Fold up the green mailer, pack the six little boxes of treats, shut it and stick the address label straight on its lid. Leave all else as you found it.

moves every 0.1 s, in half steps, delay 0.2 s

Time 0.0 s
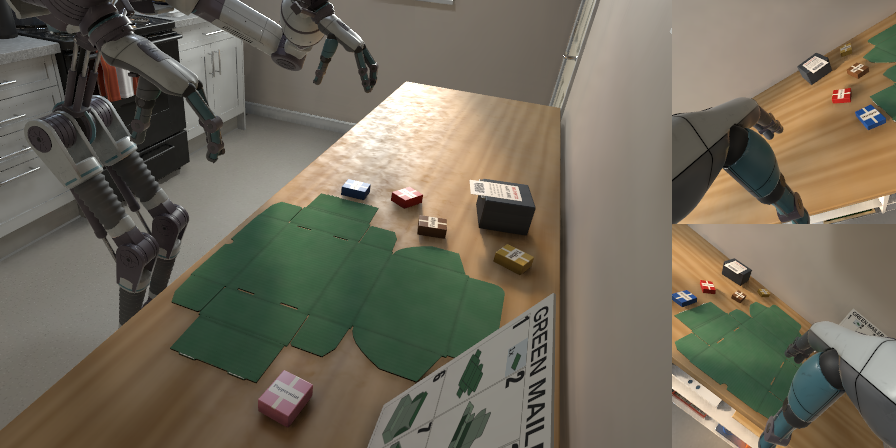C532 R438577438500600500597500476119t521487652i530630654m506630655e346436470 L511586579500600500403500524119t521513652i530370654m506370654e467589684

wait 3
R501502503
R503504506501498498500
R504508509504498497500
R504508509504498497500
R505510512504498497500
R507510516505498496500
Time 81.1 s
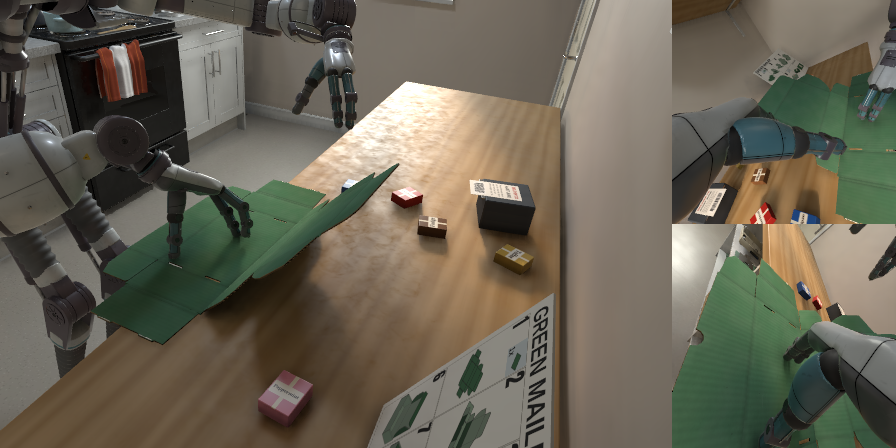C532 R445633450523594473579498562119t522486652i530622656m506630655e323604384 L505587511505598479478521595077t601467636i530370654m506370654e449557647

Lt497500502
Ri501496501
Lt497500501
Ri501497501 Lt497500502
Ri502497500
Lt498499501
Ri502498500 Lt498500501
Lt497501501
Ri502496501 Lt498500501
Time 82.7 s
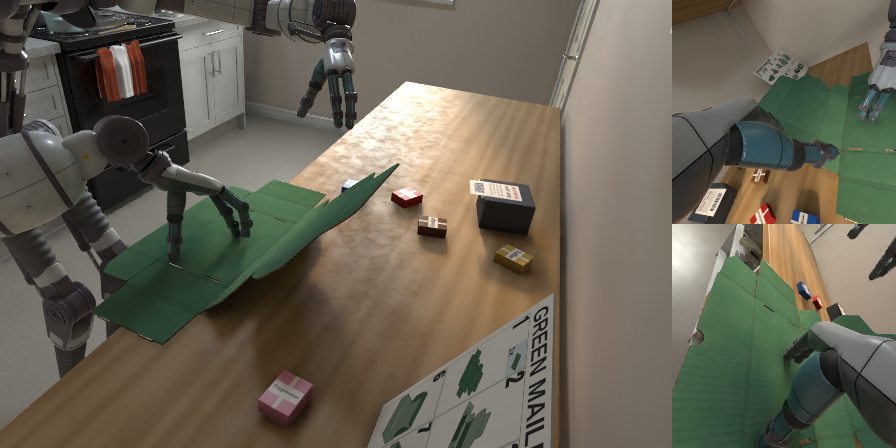C532 R445633450523594473579498562119t522486652i529621656m506630655e323604384 L505587511505598479478521595075t586465644i530370654m506370654e449557647

Lt484497504
Ri502496501 Lt484497503
Lt484497502
Lt484497502
Lt483497502
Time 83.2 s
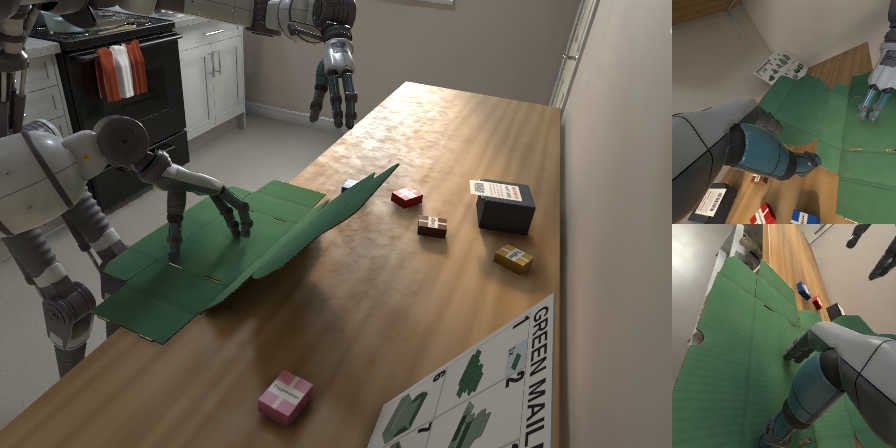C532 R445633450523594473579498562119t522486652i530622656m506630655e323604384 L505587511505598479478521595070t559461651i530370654m506370654e449557647

Ri502496501 Lt483497501
Ri502497500 Lt483498500
Lt484498500
Lt487498499
Ri501496501
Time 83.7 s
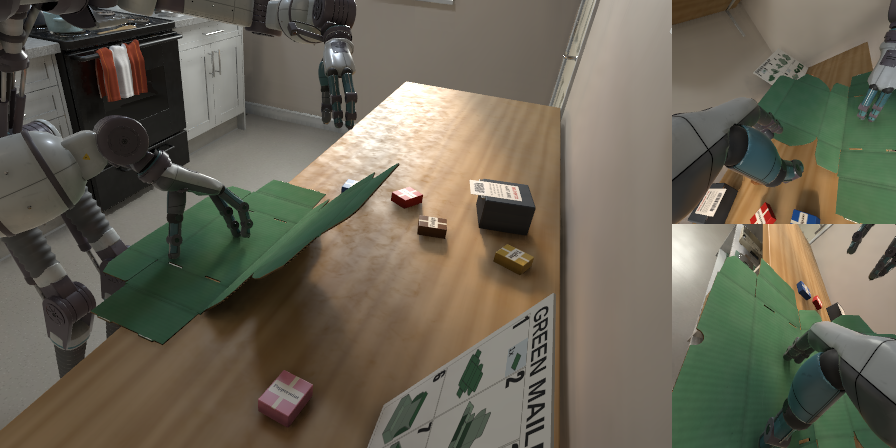C532 R445633450523594473579498562119t522486652i530622655m506630655e323604384 L505587511505598479478521595066t532456653i530370654m506370654e449557647

hold
Ri501494502 Lt499500500
hold
Ri501493502
hold
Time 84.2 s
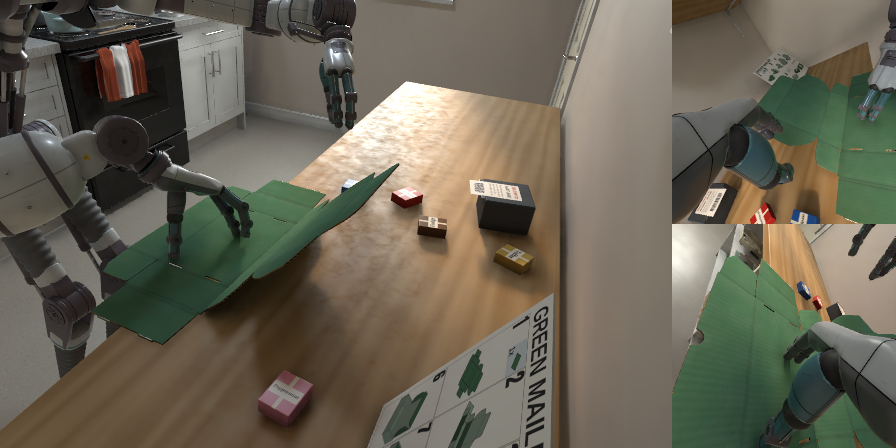C532 R445633450523594473579498562119t522486652i529622656m506630655e323604384 L505587511505598479478521595064t522454653i530370654m506370654e449557647

Ri501494501
Ri502495501
Ri502496501
Ri502496501
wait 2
Ri502496501
Ri502497501
hold
Ri501497500
Ri501498500
hold
Ri502496501
